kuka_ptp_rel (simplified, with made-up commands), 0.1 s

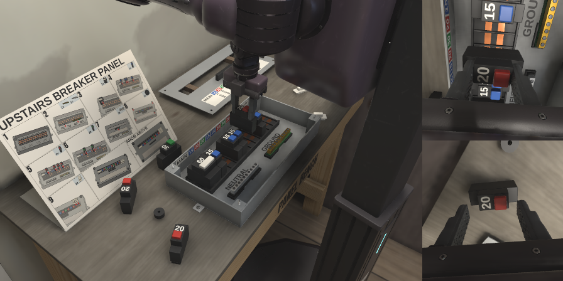R joints 91 71 -121 76 -61 8 -134, 440 -526 922, 0 1 -100, -77 64 0, 59. L joints 92 10 -116 119 -67 -11 -64, 286 12 951, 0 0 -100, -99 -17 0, 43. Torso joints 849. Base. Camera -269 659 1572, 55 -52 -65, -69 -72 -1

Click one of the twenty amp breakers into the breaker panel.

R: PTP_REL {A1 0.03, A2 0.02, A3 -0.01, A4 -0.04, A5 -0.02, A6 0.04, A7 -0.06}
R: GRIP(58.9)
L: PTP_REL {A1 -0.89, A2 -0.30, A3 -0.72, A4 -0.94, A5 0.64, A6 -0.76, A7 -0.65}
L: GRIP(33.6)
